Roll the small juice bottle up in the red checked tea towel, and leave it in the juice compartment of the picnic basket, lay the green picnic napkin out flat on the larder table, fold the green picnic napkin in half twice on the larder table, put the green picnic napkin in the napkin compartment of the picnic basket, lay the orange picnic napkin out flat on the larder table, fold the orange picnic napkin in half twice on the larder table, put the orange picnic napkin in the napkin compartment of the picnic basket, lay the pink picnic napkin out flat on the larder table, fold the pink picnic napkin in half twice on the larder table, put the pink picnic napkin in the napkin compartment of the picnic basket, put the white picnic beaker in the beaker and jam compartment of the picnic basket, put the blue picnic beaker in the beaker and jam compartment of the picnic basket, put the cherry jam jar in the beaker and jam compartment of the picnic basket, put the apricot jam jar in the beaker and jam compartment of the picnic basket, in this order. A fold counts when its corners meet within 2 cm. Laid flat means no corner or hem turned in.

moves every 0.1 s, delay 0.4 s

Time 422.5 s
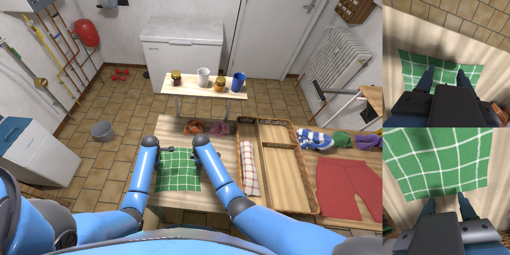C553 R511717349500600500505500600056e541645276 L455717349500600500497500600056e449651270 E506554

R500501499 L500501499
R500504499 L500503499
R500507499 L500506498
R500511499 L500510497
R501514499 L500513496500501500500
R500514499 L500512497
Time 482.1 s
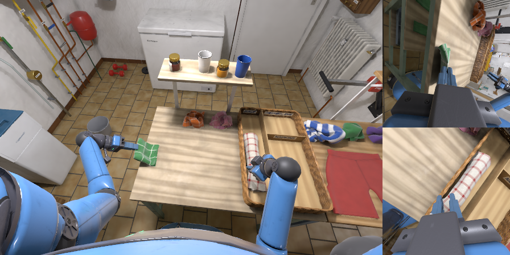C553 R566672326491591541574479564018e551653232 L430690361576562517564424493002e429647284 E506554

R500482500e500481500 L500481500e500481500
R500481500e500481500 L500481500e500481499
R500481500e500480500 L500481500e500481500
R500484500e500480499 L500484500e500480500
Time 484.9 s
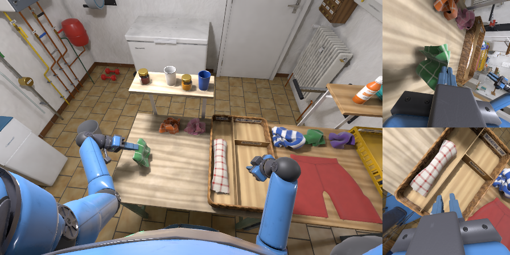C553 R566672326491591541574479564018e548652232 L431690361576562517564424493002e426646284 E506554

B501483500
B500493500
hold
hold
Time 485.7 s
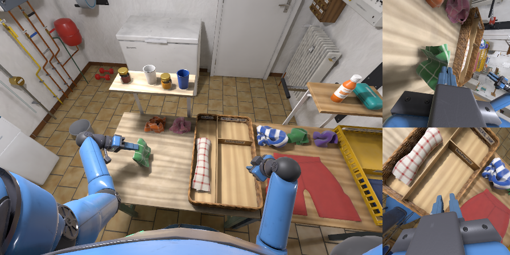C553 R566672326491591541574479564018e552652232 L431690361576562517564423493002e429646284 E506554

hold
hold
L499500500
hold
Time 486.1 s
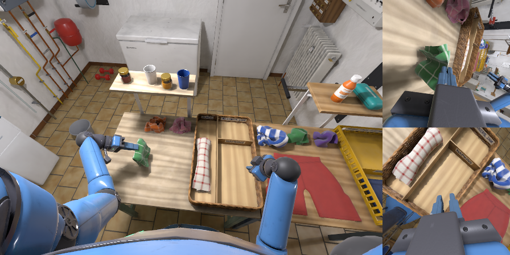C553 R566672326491591541574479564018e551652232 L430690361576562517564424493002e428646284 E506554

hold
hold
hold
hold
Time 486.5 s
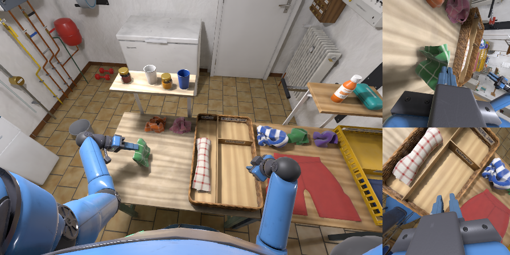C553 R566672326491591541574479564018e552652232 L431690361576562517564423493002e429646284 E506554

hold
hold
hold
hold
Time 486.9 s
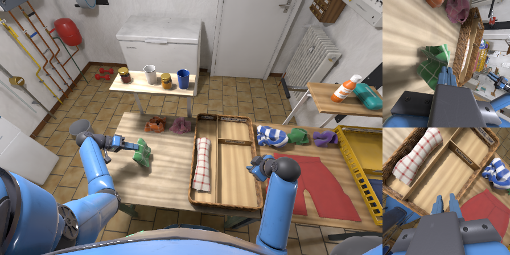C553 R566672326491591541574479564018e551652232 L431690361576562517564424493002e429646284 E506554

hold
hold
hold
hold
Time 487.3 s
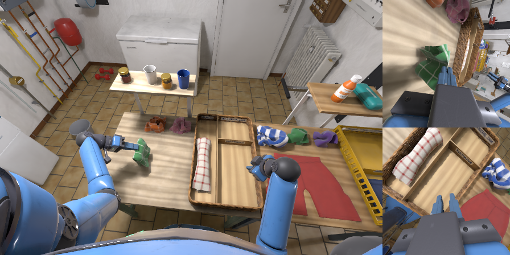C553 R566672326491591541574479564018e551652232 L431690361576562517564424493002e429646284 E506554

hold
hold
hold
R501500500
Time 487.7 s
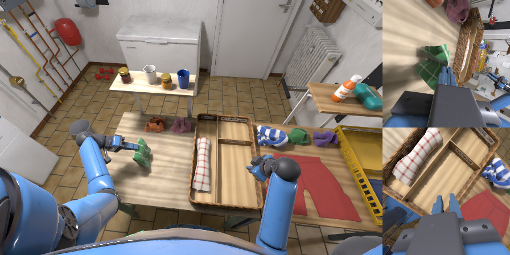C553 R566672326491591541574479564018e551652232 L431690361576562517564424493002e429646284 E506554

R502499499 L502499500501501501500
R506499497 L505497500503503503500
R510499496 L509495499504504505500
R515499494 L514494500506506507500
R519499492 L517492501508508508500
R522499491 L520491501508509510500
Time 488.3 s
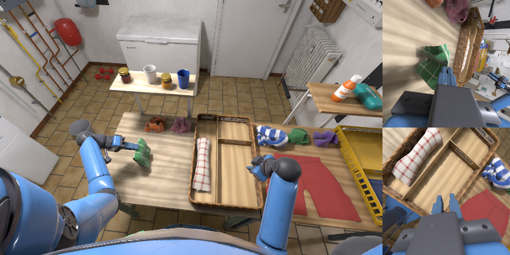C553 R567672326491591541574479564018e551652232 L431690361576563517565424491002e429646284 E506554

R523498491 L522490501509509510500
R524498491 L522491501509510510500
R524499491 L521492501510510511500
R524499491 L521492501510510511500
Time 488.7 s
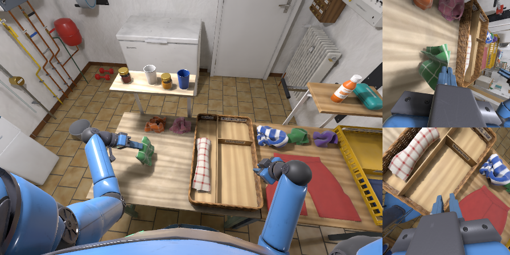C553 R575672322490591541574479564018e549652232 L439686361568571516572436474002e435648280 E506554

R524499491 L520490501509509510500
R524498491 L520490501509509510500
R524498491 L520490502510510510500
R522498491 L520491502509510510500
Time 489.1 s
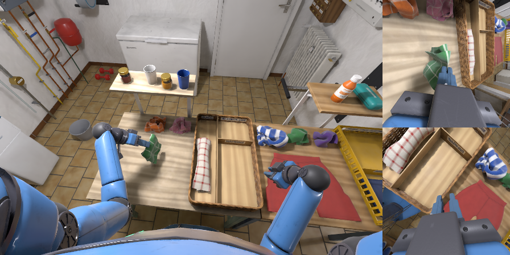C553 R584671319490591541574479564018e549652234 L447683362560578518576452457002e439649277 E506554

R521498491 L519491503509509510500
R520499492 L521491503509509510500
R520499493 L524492502508510509500
R518499493 L529494502508512508500
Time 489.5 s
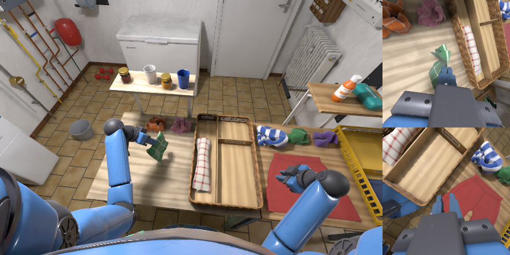C553 R595670315490590541574479564018e550652238 L456679362550584521575471440002e443650274 E506554

R517500494 L532496503508513508500
R515500495 L534497504507513507500
R513500495 L536497505507514506500
R513499495 L536498506507514506500
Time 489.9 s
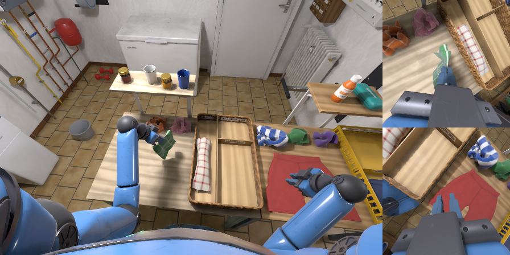C553 R604670311490591541574479564018e553653242 L467675364541588526567491427002e446651273 E506554

R514499495 L536498506506514506500
R513500495 L535497505506514506500
R512500495 L533496505506513506500
R512500495 L534497504506513506500
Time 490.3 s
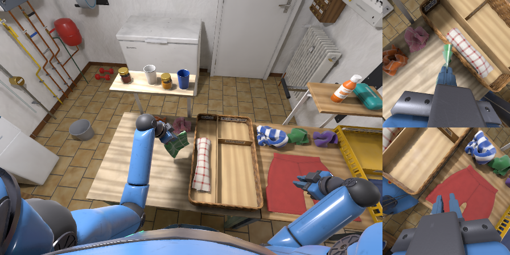C553 R611670308491591541574479564018e557653245 L484674366536589528548508413002e451650275 E506554

R512500495 L537497504507514506500
R512499495 L538497503507514506500
R512499495 L537496504506513506500
R511500496 L536497503506512506500
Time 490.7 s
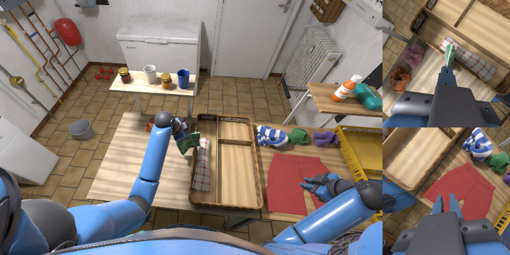C553 R616670306491591541574479564018e560652246 L498673367534590529530518406002e454649279 E506554

R509500497 L536497502505511505500
R506499498 L535498500503508503500
R503499499 L533500499502506502500
L534501500501504501500
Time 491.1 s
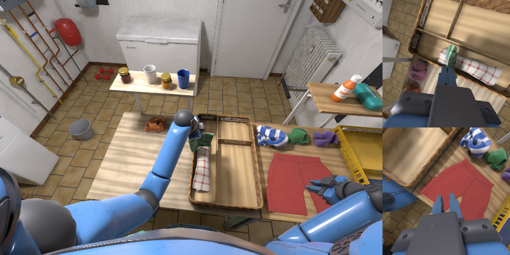C553 R622670304490591541574479564018e564652247 L517672369531590531506531405002e463646284 E506554

R500500500 L535501501501502501500
L536502499500502501500
L537503498500502500500
L536504499500502500500
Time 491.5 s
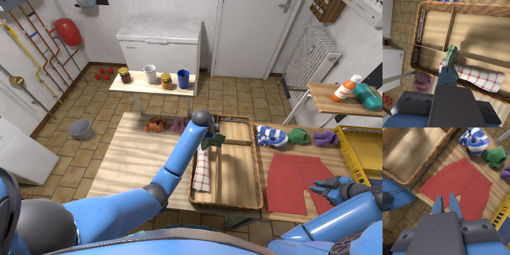C553 R624670303491591541574479564018e565652248 L530672369530590531495534406002e469644287 E506554

L534506500500502501500
L528511500500502501500
L522517500499502500500
L515523500
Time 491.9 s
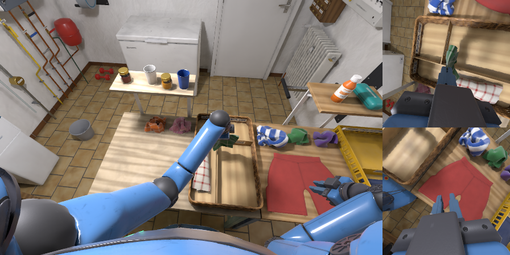C553 R624670303491591541574479564018e565652248 L547673369530590530492534406002e478639291 E506554

L510527500499500500500
L506524500499500500500
L504518499499500500500
L502511499
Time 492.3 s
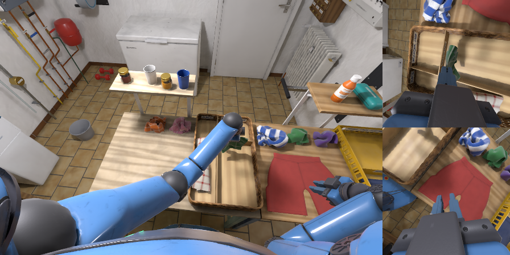C553 R624670304491591541574479564018e565652248 L559679369530591528489533406002e485634294 E506554

L501504499
L500501500
hold
hold
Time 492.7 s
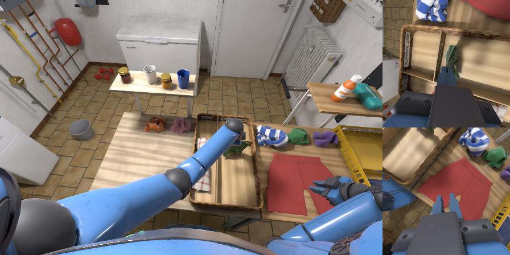C553 R624670303491591541574479564018e565652248 L561689368529592527489531406002e488632296 E506554

hold
hold
hold
hold
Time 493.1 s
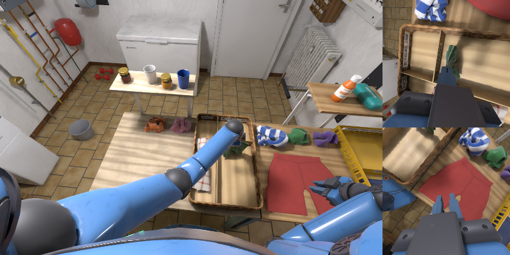C553 R624670303491591541574479564018e565652248 L562690369529592527489531406002e488632296 E506554

hold
L500500499
L500502498
L500505496501500500500
L500507494502500500500
L500508491503500499500
L500509489504500499500
L499508488505500500500
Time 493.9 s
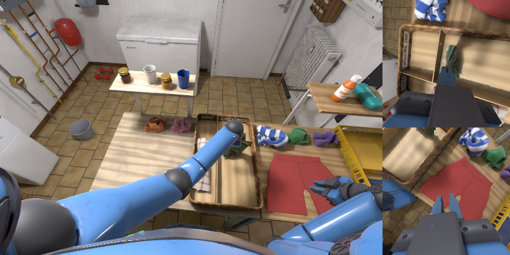C553 R624670303491591541574479564018e565652248 L562691368529592527489532406002e488632295 E506554

L499506487505500500500
L499506487506500499500
L498506487506500499500
L498506487505500500500
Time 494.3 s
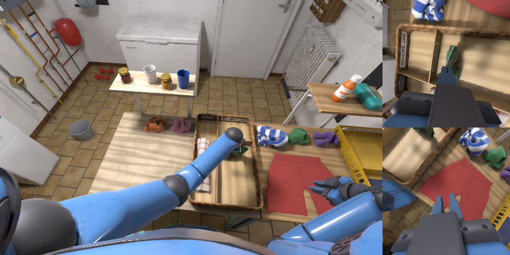C553 R624670303491591541574479564018e565652248 L562694364530590532490536407002e486635291 E506554

L498506488504500500500
L499506489504500499500
L500505490503500499500
L499504493503500500500
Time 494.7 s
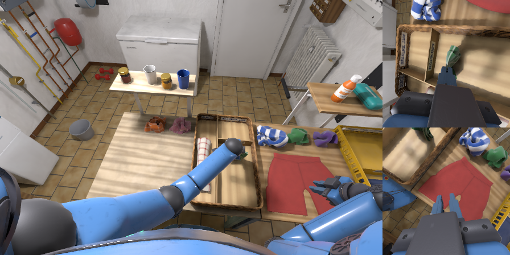C553 R624670303491591541574479564018e565652248 L561697357531586540490545411002e481641283 E506554

L499502496
hold
hold
L500500500
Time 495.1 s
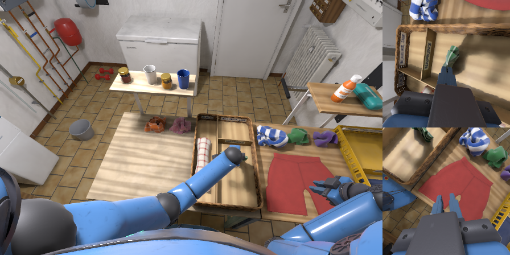C553 R624670304491591541574479564018e565652248 L560699354531584544491549413002e479643279 E506554

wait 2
L500499500
L500498500
L500493502502500500500
L500488504503500500500
L500483505505500499500
